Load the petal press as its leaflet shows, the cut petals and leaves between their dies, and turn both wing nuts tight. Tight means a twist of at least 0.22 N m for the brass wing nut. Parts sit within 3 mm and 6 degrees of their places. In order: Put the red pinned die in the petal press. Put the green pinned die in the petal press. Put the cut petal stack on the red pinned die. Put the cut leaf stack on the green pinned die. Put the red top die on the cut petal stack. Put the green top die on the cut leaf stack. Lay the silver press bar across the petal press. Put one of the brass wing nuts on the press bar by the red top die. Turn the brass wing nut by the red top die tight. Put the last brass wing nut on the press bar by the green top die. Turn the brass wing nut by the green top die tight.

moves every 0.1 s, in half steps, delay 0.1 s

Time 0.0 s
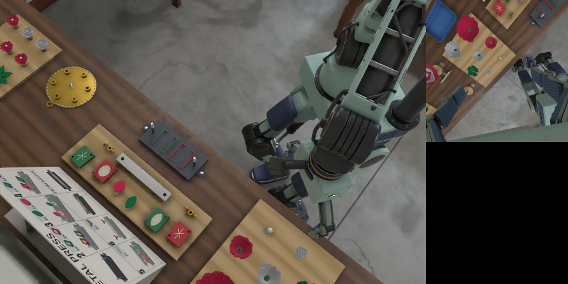C563 R557699320500600500472500596138e596605395

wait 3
Re491500504
hold
hold
Re491500504
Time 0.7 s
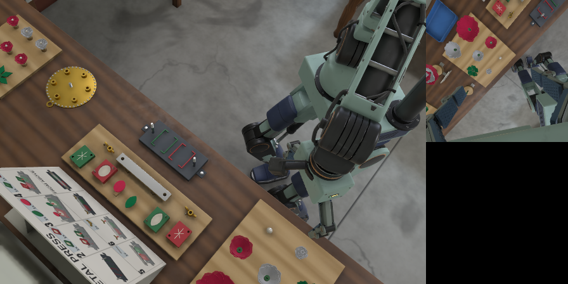C563 R557699320500600500472500596138e595605396

hold
hold
hold
hold
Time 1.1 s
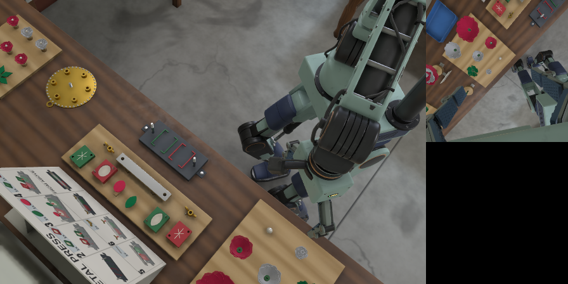C563 R557699320500600500472500596138e594605396

hold
hold
B503497500
B507490500
B513483501
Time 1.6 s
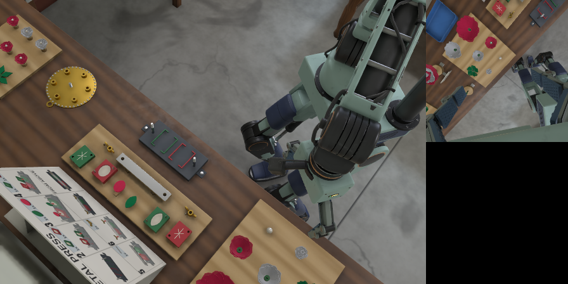C563 R557699320500600500472500596138e593605397

B518476501
B521471501
B523469501
B524468501
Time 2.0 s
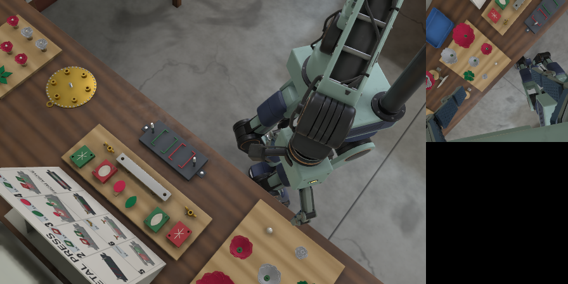C563 R547699328500600500471500596138e584605404

B524468501
B522472500
B518476500
B514481501
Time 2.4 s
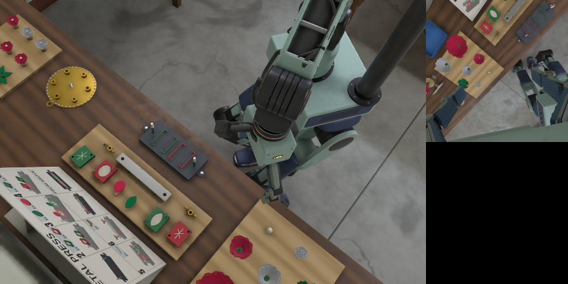C563 R533699338500600500471500596138e570605414

B509488501
hold
hold
hold
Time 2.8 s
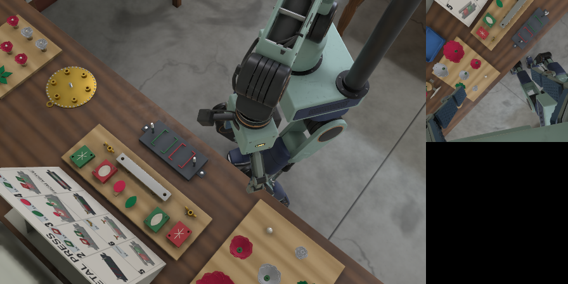C563 R527699342500600500471500596138e564605418

hold
hold
hold
R479512503500496500460
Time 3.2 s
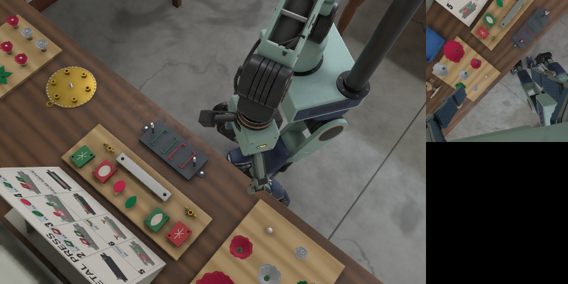C563 R528699342500600500471500596138e564605418

R455526510500492500460
R433542515500490500460
R420552518500486500460
R413558520500484500460
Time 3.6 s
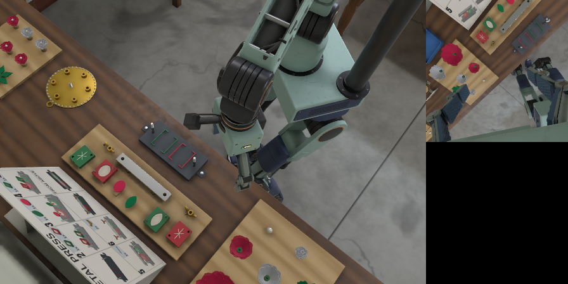C563 R519705344500600500466500594120e561606415

R410560524500484502460
R410560524500486502467
R411560522500484502500
R409558521500484502500
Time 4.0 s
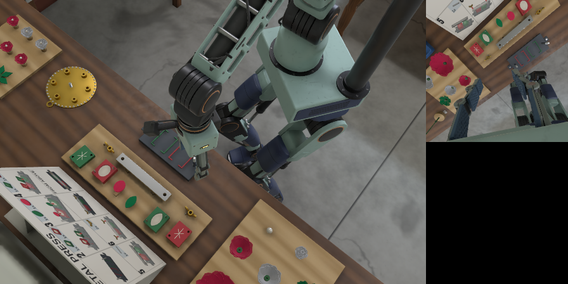C563 R500718348500600501455500589062e552609408

R406556523500484502500
R407556521500484502500
R407558519500484502500
R410560518500484502500
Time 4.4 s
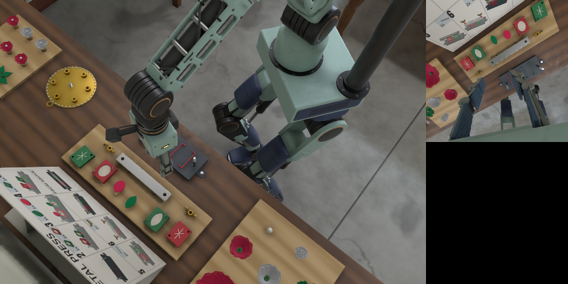C563 R480730353500600501444500583059e538616402

R414560515500486502500
R420560516500486502500
R420564518500484502500
R420570518498484501500
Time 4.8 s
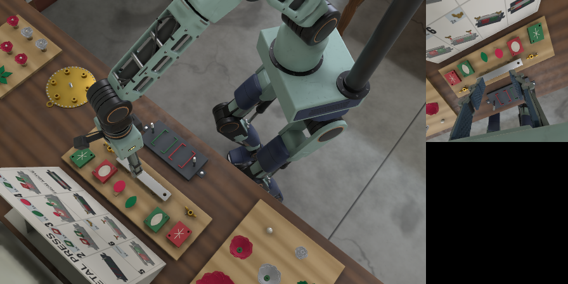C563 R461744357500600501435500576059e523627398

R423574515498484501500
R433576515500484502500
R446576512500486502500
R468564507500492502500
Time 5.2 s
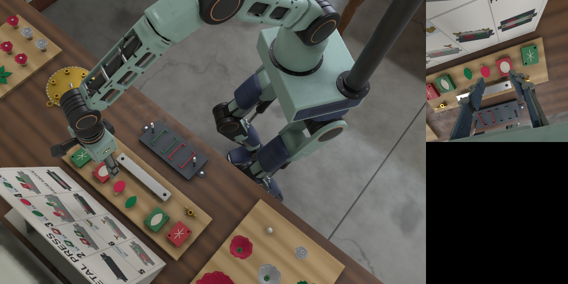C563 R444760361501600501426500567059e508642397

R483550502500496502500
R494526499
hold
R502500500
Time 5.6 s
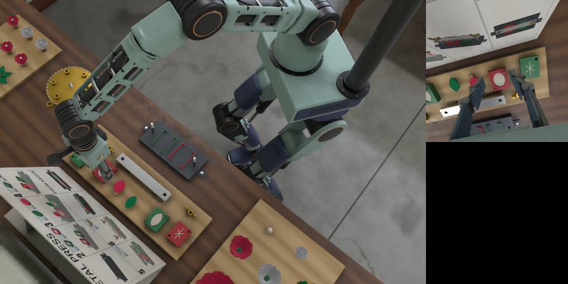C563 R439771362500600500423500564059e502651396

hold
hold
hold
R497518497
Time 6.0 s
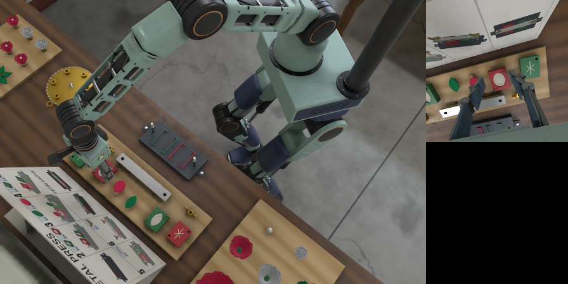C563 R439771362500600500423500564059e502650396

R495536497
R497540497
R497530497
R500516498
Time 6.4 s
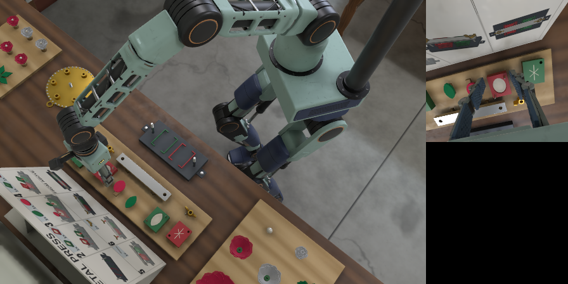C563 R438778361500600500423500564059e501655395

hold
hold
R500500502500500500480
hold
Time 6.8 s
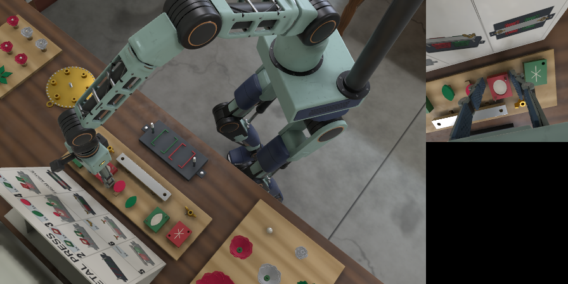C563 R438779361500600500423500564059e500656395

R500500500
hold
R500496500
R498476501
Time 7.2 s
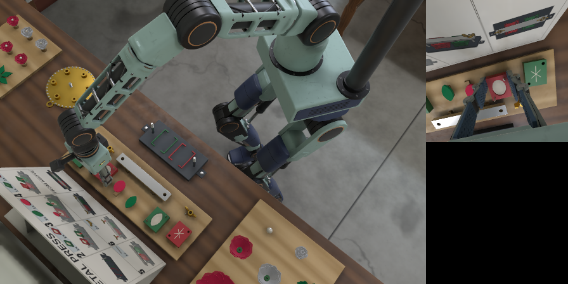C563 R438779361500600500423500564045e500656395

R501452504
R519428509
R538420513
R568438518
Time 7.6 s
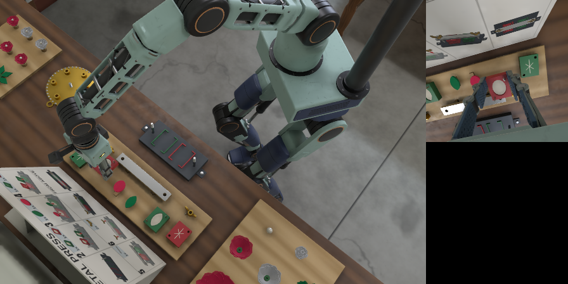C563 R441767362499600500423500564045e503649397

R593464524
R603484524
R603494526
R602496530
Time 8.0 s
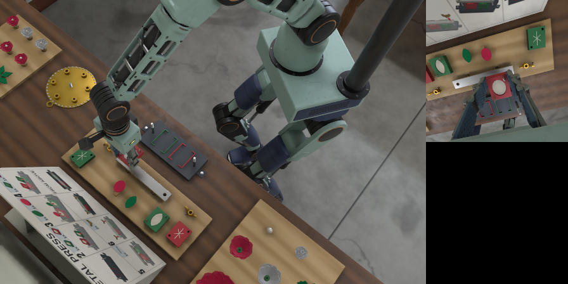C563 R461760367499600500423499564045e515632401

R601498534
R603508535
R598524529
R570546519
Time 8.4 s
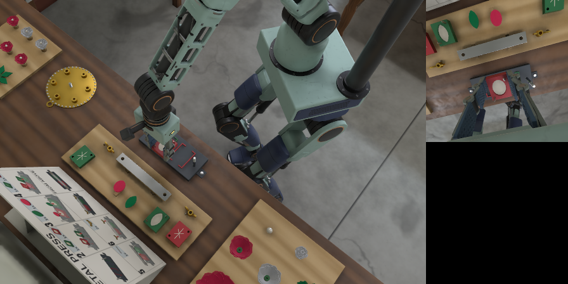C563 R483761375499600500423499564045e526621404

R545562511
R522558503
R510544500
R504522499
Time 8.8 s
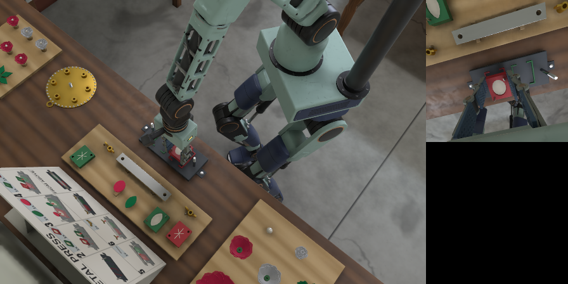C563 R492773377500600501423500564045e525624401

hold
R500500500
hold
hold
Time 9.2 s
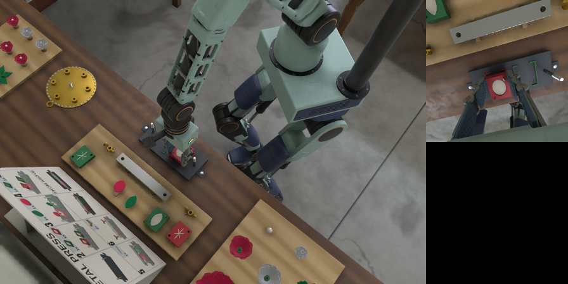C563 R492775377500600500423500564045e523626399

R500502498
R501506496
R501508496
R500510498
R502510500
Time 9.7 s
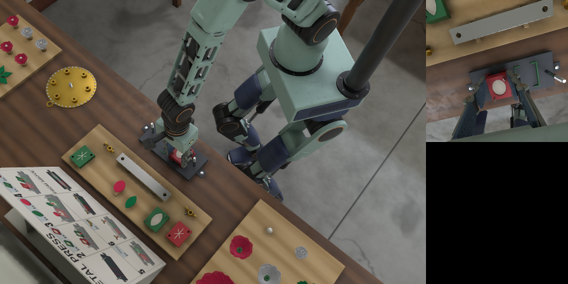C563 R492776376500600500423500564045e523627398

R501510502
R502508500
R502508499
R502508499
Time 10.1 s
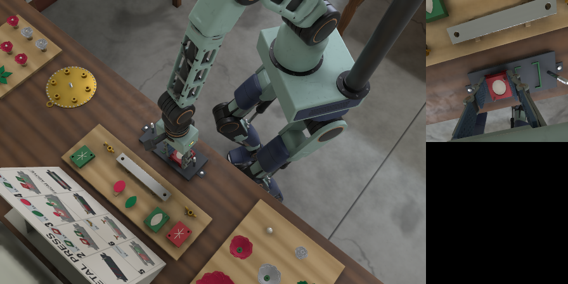C563 R492778376500600500423500564045e522628398

R500500500
hold
hold
hold
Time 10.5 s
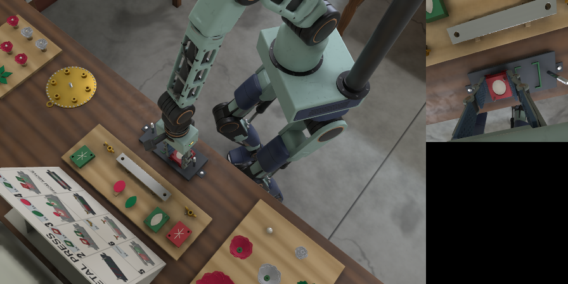C563 R492778376500600500423500564045e522628398

hold
hold
R502500500500500500515
R502500500500500500507
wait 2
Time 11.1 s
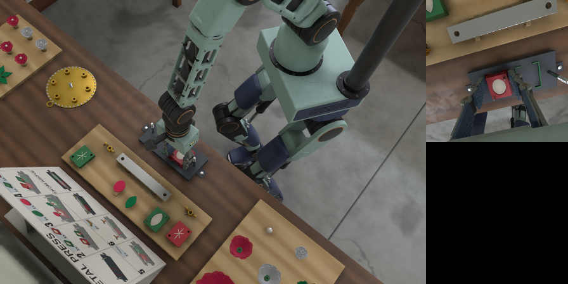C563 R493778376500600500423500564052e522628398

R500490500500502500517
R500468500500504500500
R496446491500518500500
R490432471500548500500
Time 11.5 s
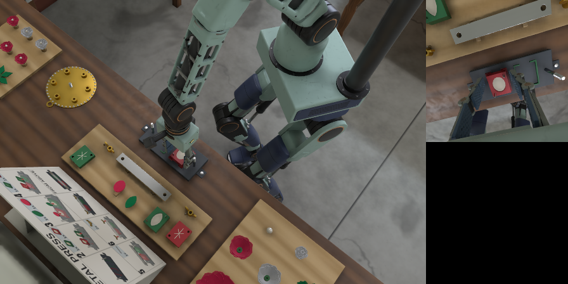C563 R493774376500600500425500567065e524626399

R485438449500568500500
R482460430500574500500
R477480414500576500500
R477494408500576498500
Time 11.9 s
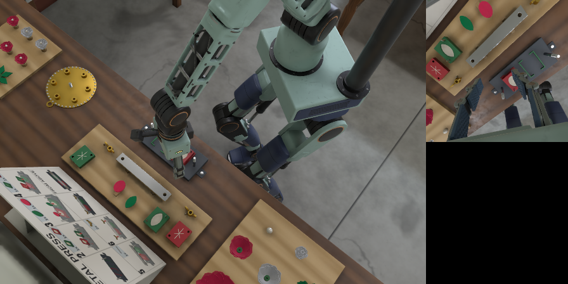C563 R489762364500600500467500594069e533622396

R473500405500578500500
R473506405500574500500
R475514406500574502500
R479526417500572502500
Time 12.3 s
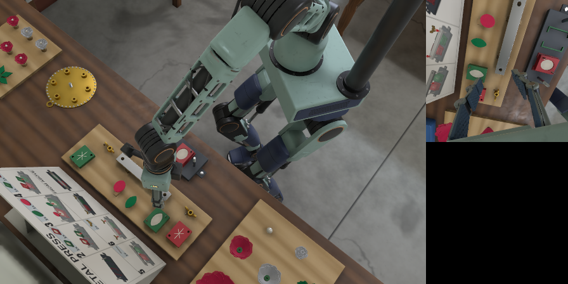C563 R484762343501600501525499597069e535630381

R486534437498564501500
R491542461498548501500
R495536485500526502500
R497520497500512502500
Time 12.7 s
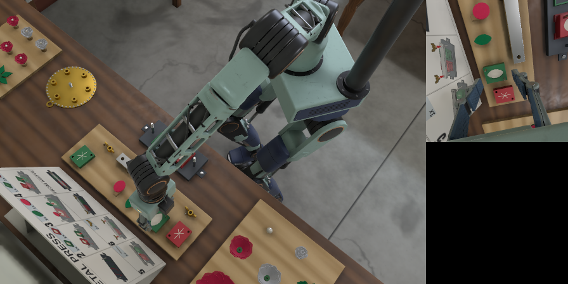C563 R481770331501600501562499578069e535642370

hold
hold
hold
R499518498
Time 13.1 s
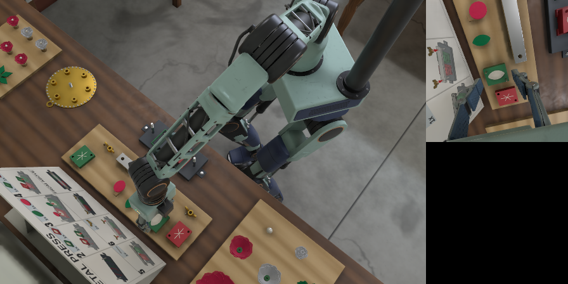C563 R481771331500600501565500576069e535644368

R499534498
R499536498
R498526500
R496512501
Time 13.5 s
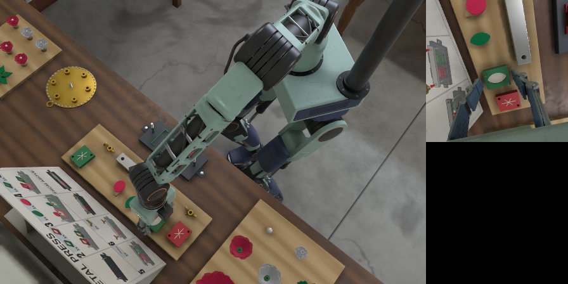C563 R481778330500600501564499577069e534647367

R498504501
R500500500
R500500500500500500480
hold
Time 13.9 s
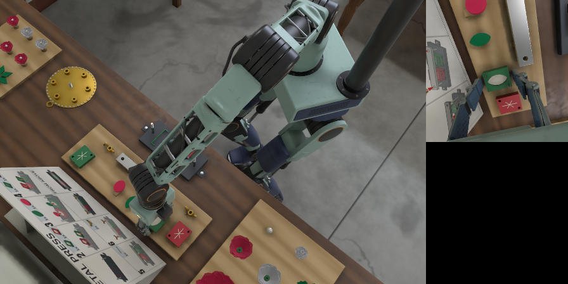C563 R480779331500600501564500577069e533649366

R500500500
hold
hold
hold
